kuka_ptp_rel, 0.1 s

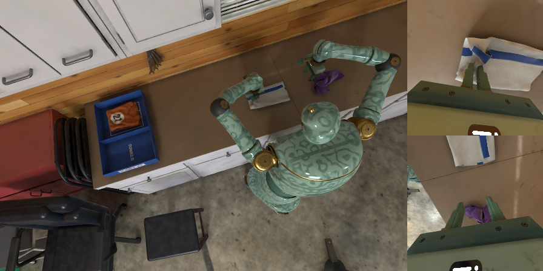R joints 129 43 -99 106 150 -115 11, 471 -191 165, 1 0 -100, 100 0 1, 50. L joints 128 27 -122 103 134 -72 83, 496 102 36, 0 -12 -99, -1 -99 12, 9. Torso joints 252. Base. Camera -65 461 1246, 33 1 -94, -28 -95 -11

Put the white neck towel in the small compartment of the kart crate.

R: PTP_REL {A1 0.03, A2 0.01, A3 0.00, A4 0.05, A5 0.01, A6 0.00, A7 0.03}
L: PTP_REL {A1 0.58, A2 1.88, A3 0.26, A4 1.32, A5 0.10, A6 0.43, A7 -0.11}
L: GRIP(5.0)
